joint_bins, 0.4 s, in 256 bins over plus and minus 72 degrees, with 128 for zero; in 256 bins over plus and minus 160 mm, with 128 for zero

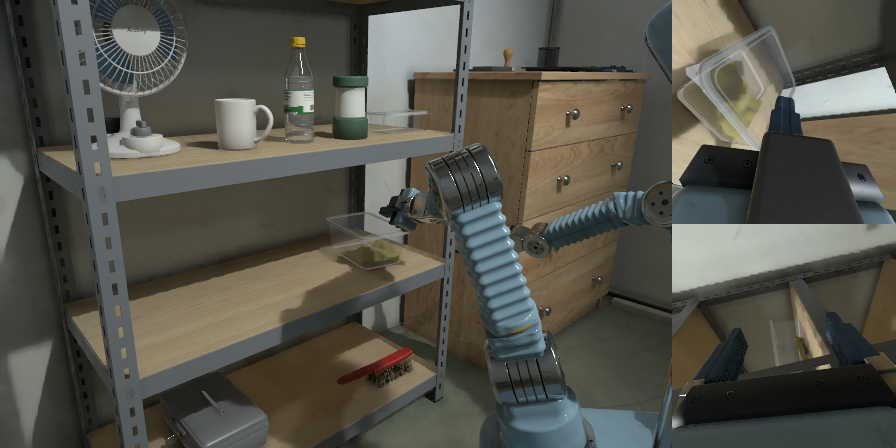R joints -27 51 3 85 -45 -28 -72, 661 222 510, 58 80 -12, -7 -10 -99, 94. L joints -10 -6 -16 123 57 -36 -10, 536 438 600, 80 52 -30, 51 -32 80, 0. Torso joints 25. Camera -692 465 942, 95 8 -29, 8 -100 0

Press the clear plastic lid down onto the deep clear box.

128 128 128 128 128 128 128 255 132 136 128 114 145 137 70 0 128
